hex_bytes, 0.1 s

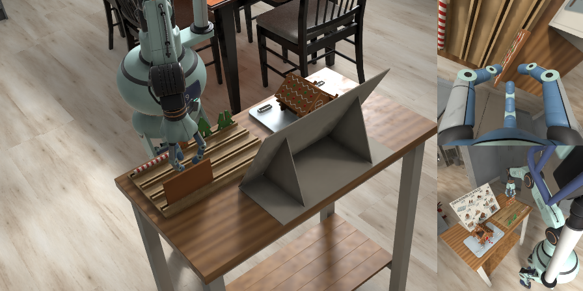R -204 940 1132, 0 100 0, 57 0 -82, 32, tips 0 -24 146, 21 12 147, -21 12 147. Base. Camera 1080, -8 62 78, 99 12 0

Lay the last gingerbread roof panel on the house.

7F67F68808008017EFC61800800800800800800800800800800800800
